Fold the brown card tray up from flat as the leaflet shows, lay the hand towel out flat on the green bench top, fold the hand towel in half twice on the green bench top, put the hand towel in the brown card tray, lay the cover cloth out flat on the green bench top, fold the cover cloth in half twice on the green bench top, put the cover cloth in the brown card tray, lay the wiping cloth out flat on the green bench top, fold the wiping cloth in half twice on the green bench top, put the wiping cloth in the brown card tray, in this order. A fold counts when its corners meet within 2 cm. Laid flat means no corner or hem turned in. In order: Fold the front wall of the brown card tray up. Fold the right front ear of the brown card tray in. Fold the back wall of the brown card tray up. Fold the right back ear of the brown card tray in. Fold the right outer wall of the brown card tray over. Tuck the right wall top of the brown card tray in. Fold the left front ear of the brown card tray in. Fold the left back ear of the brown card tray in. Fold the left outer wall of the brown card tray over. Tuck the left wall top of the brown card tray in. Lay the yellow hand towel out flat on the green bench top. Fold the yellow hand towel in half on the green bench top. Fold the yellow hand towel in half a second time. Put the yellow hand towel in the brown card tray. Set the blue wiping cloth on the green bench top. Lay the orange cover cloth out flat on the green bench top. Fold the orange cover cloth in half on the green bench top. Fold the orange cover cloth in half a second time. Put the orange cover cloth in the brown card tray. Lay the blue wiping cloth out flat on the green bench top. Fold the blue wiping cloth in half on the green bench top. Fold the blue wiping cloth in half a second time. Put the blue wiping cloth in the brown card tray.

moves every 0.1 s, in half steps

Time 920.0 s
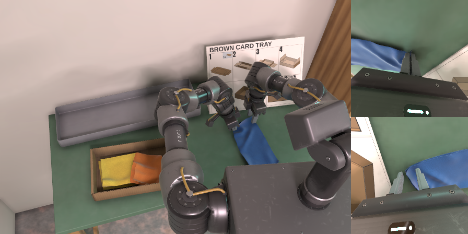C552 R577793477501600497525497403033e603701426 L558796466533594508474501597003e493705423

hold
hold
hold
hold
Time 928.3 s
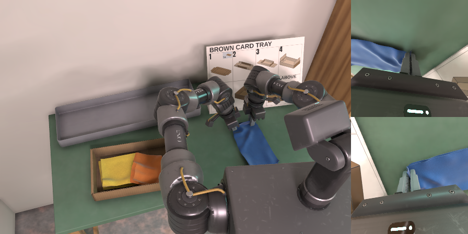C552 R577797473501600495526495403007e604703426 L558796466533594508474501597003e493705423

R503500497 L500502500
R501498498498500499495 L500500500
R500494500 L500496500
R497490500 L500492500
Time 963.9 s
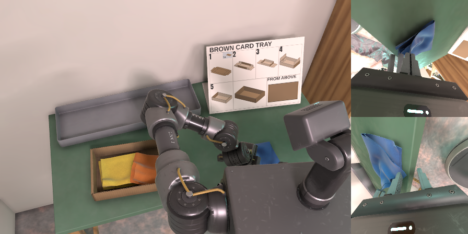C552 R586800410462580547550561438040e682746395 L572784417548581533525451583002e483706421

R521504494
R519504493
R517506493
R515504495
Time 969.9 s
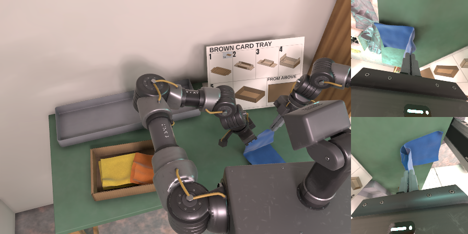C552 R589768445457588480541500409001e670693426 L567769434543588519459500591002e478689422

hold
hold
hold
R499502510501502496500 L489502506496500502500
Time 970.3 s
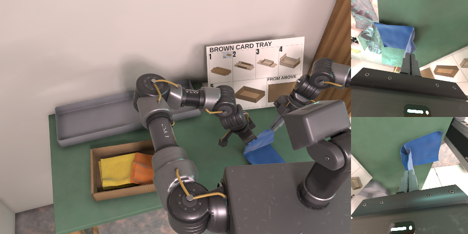C552 R589768445457588480541500409001e670693426 L567769434543588519459500591002e478689422

R494504522499504492500 L486502517493500502500
R489504531498506490500 L479504527490500502500
R484506537498506487500 L474506533487498502500
R483506544499506486500 L470508540483496501500
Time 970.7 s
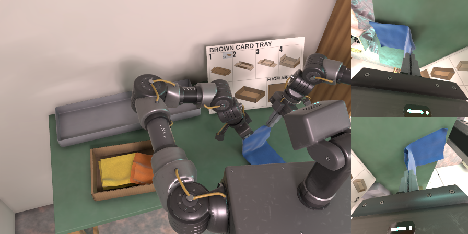C552 R586769451461590480538496408001e663692428 L563770440542590514458506590002e476689421

R482508548500508484500 L471510546482494503500
R481508550498508485500 L468514552480492501500
R481512547498510485500 L470518553480490501500e507502501
R479514543498510485500 L471526552482488500500
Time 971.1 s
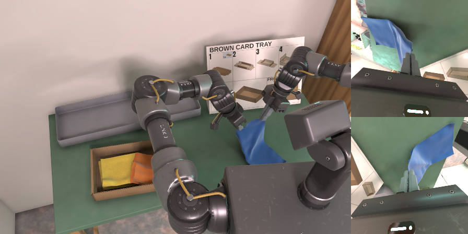C552 R581771460467592479532490406001e648690432 L558772451542591504452518586002e476690421

R481518537498510485500 L472532547482488500500
R487518531498508487500 L477536538484488500500
R490516523499506492500 L482532532487490499500
R496514517498504493500 L488528526490492502500
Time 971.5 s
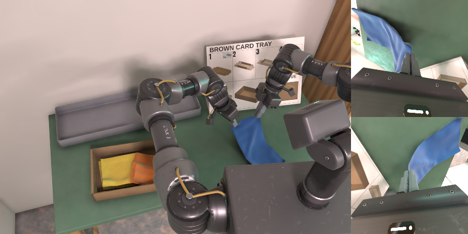C552 R578774465472594479526486404001e635690433 L555779459543590498446527580002e480694422

R498512514500504494500 L490522521492492501500
L494514510
R500504503
R502502501
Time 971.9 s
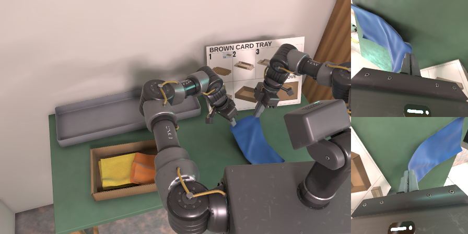C552 R577775466473594478525485404001e630691432 L554781461543590497443529577002e482696422

hold
hold
R503502497501494498500
R502500494503488500500
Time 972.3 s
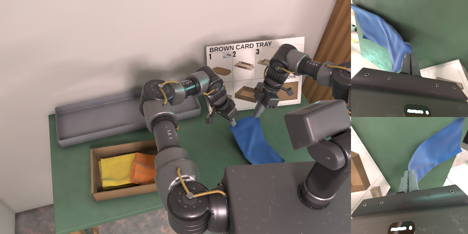C552 R577775466473594478527485405001e630691432 L554781461543590497443529577002e482696422

R502498491504484501500
R504496490504480501500
R503494487505474504500
R502494486506470505500
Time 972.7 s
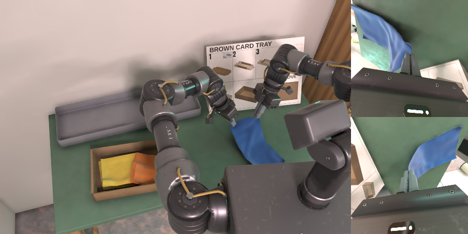C552 R577773464474594477541489409001e631689433 L554781460543590497443529577002e482696422

R502494483506466505500
R501494480506464505500
R501494480505464507500
R500494482505466507500
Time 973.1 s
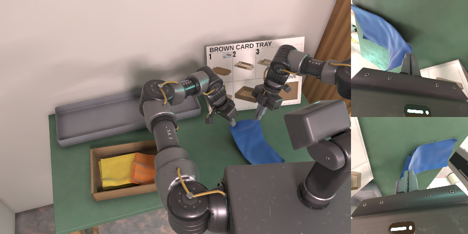C552 R577772460475593474561495421001e633687433 L554781460543590497444529577002e482696422

R500494484505470507500
R501494487505476504500
R501496490505480504500
R499496492503484503500
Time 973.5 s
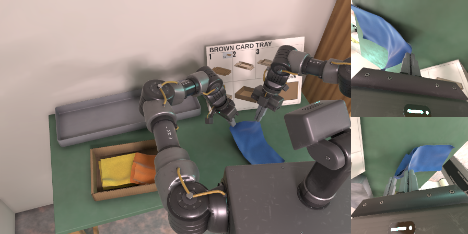C552 R577771458475593473573499432001e634685433 L554781461543590497444529577002e482696422

R500498494502490501500
hold
R501500498500498500500
hold
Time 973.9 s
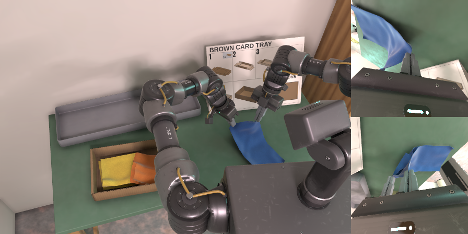C552 R577771457476593472575500434001e634685433 L554781460543590497444530577002e482696422

hold
R501504493500504497500
R501508487497508495500
R499512480495512493500
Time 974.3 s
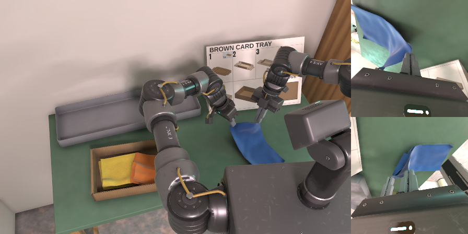C552 R577771456476593472573498431001e634685433 L554781460543590497444530577002e482696422

R498514477495514493500
R498520475495518490500
R500524473492520488500
R497528476491524486500
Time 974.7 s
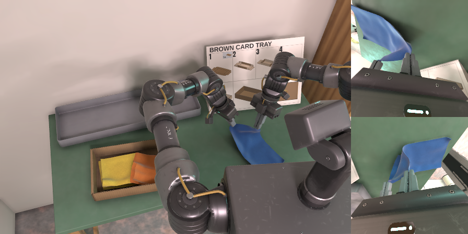C552 R576776451479593471563490423001e635689433 L554781460543590497444529577002e482696422

R494530479491528486500
R492538482489532485500
R492544485489534485500
R492546488489534485500
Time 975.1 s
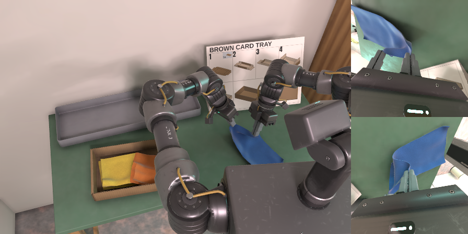C552 R575784448481593468542478412001e632695432 L554781461543590497444529577002e482696422

R495542493489534485500
R499536504488532484500e463518497
R501528514488528487500
R499520523491522489500
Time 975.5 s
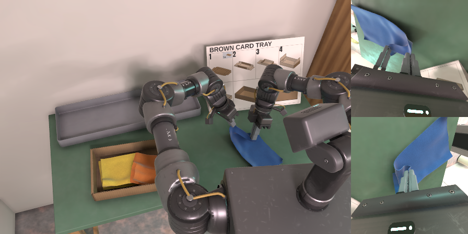C552 R574790448483592465523469408001e625700432 L554782460543590497444529577002e481697422

R497514521494516492500
R496512517497512495500
R495506515500508497500
R496504510501504498500
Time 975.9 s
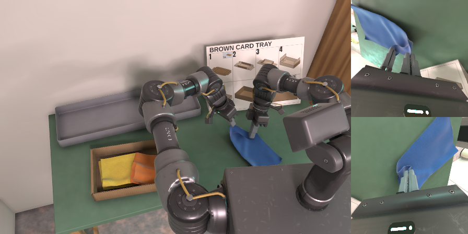C552 R573792453483592464512465407001e617702430 L554781461543590497444529577002e481697422

R499502504501502498500
hold
hold
hold
R500500500500500500515
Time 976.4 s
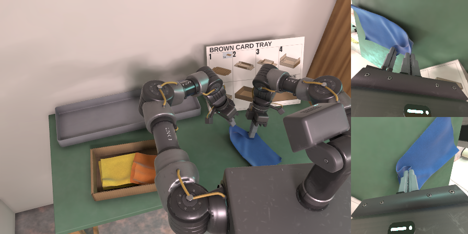C552 R573792453483592464512466407001e616703430 L554781461543590497444529577002e481697422

R500500500500500500510
hold
hold
hold
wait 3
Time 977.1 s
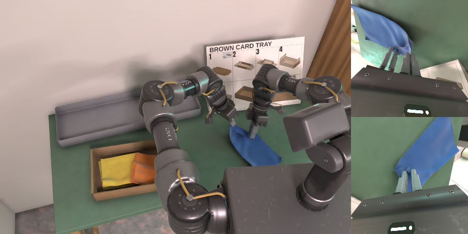C552 R573793453483592464512466407011e616703430 L554781461543590497444529577002e481697422

R503496500502498501504
R503488500506494502500
R504480501509492502500
R504478501510490504500
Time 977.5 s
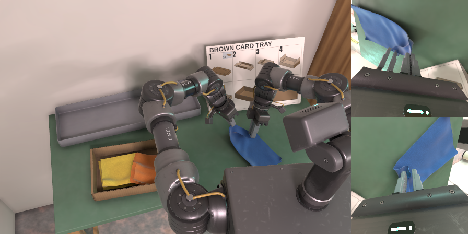C552 R574790453484593467516470406015e620701431 L554781461543590497444529577002e481697422

R504478498510490504500
R503478497510488504500
R503478497510486504500
R501482496510484504500
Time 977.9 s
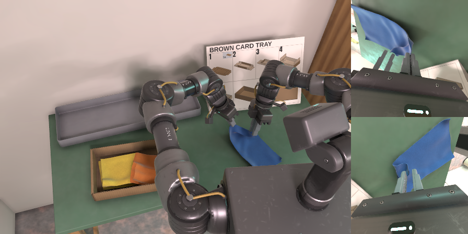C552 R574786453484595473525477406015e627697432 L554781461543590497444529577002e481697422

R501486496510484504505
R500488494510482504500
R502488491510480504503
R503488487510478504500
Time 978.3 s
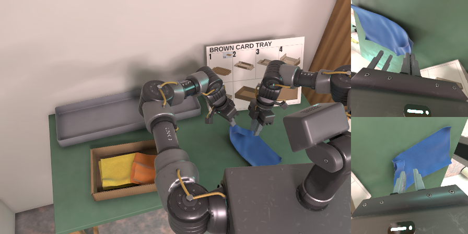C552 R575783451485596478538485409020e631694432 L554781461543590497444529577002e481697422

R504488483510476504500
R507490480510474504500
R508490478510472504503
R508490473510470504500
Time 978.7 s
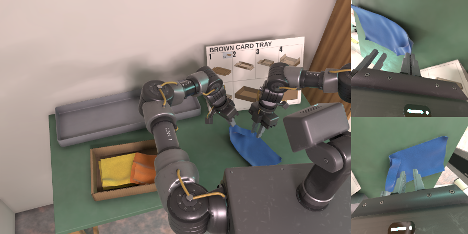C552 R576781448486597482552491415019e635691433 L554781461543590497444529577002e481697422

R508490467510468501503
R509490463510466501500
R509490463510464501500
R509492460509462502500
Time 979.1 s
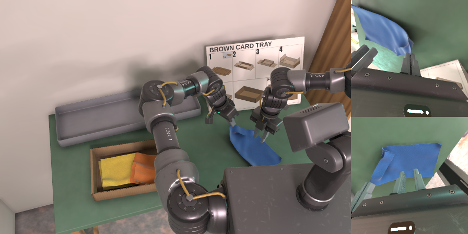C552 R578779440489599487573499432022e639688433 L554781461543590497444529577002e481697422

R509496460509462502503e508480499
R510498461509462502500
R509498463510462501500
R509500463508460499500
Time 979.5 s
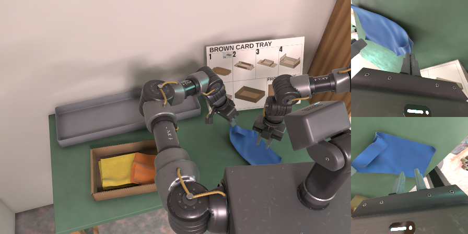C552 R580779432491599491589503454025e641685432 L554781460543590497444529577002e482696422

R508500467508460499500
R508502467507462498500
R505504467506464500503
R502506467506464500500
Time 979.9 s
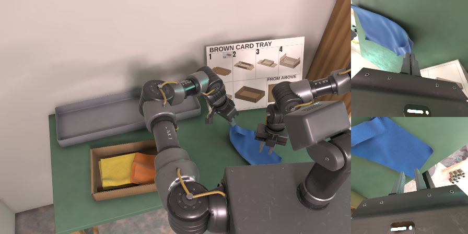C552 R581779425494600493598505480028e640683432 L554781461543590497444529577002e482696422

R502506467506464500504
R499508467507466498500
R499508470504466498500
R498510472504468498500
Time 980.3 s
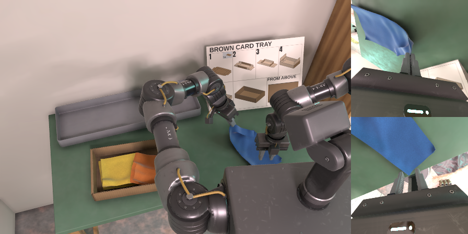C552 R581781419496600496600504504029e636683433 L554781460543590497444529577002e482696422

R498510475504470498500
R498510475504472498504
R497510476504474498500
R497510476501476498497e477500499
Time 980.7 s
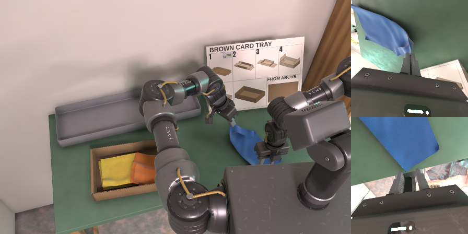C552 R580783414498600499597502523033e633684433 L554781461543590497444529577002e482696422

R497512479501478498500
R497510482501480498500
R496508483501482498500
R498510485501482498500
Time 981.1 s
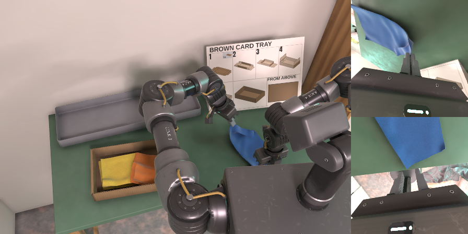C552 R580785410499600499593501537030e629685432 L554781461543590497444529577002e481697422

R499510486501484498500
R499510486501484498500
R499510486501486498504
R498510487501486498500
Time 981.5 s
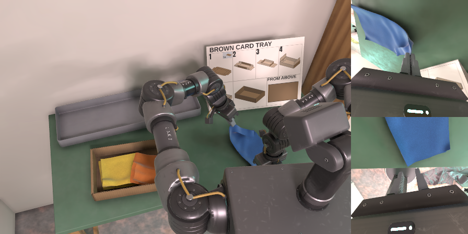C552 R579787408500600500589500546034e626687432 L554781461543590497444529577002e481697422

R499506492500490500500
R500502494500494500500
R501500498
hold
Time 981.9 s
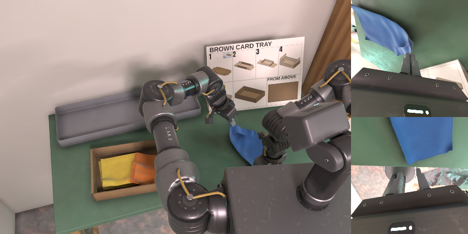C552 R579788407500600500587500550034e624687432 L554781461543590497444529577002e481697422

hold
R500500500500500500503
hold
R500500500500500500494
